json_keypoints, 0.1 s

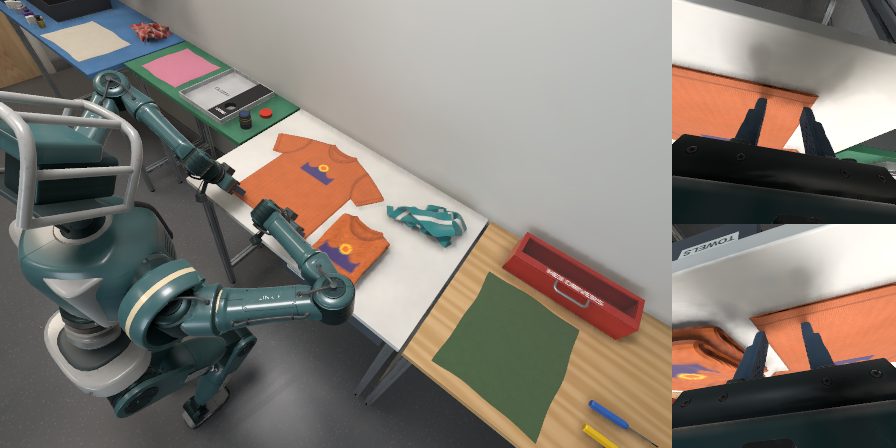R 452 -164 829, 51 0 -86, 1 100 0, 42. L 442 97 832, 49 -1 -87, 1 100 0, 42. Base. Camera 6 -595 1690, 51 33 -80, 64 -77 9
{"right": {"points": [391.0, -163.4, 932.0, 452.2, -194.5, 828.8, 452.7, -132.6, 829.0]}, "left": {"points": [382.5, 97.9, 936.5, 442.3, 127.8, 832.1, 441.5, 65.8, 832.4]}, "base": [0.0, 0.0, 0.000]}

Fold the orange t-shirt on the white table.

{"right": {"points": [391.0, -163.4, 928.3, 452.2, -194.5, 825.1, 452.7, -132.6, 825.3]}, "left": {"points": [382.5, 98.0, 932.8, 442.3, 127.8, 828.4, 441.5, 65.9, 828.7]}}
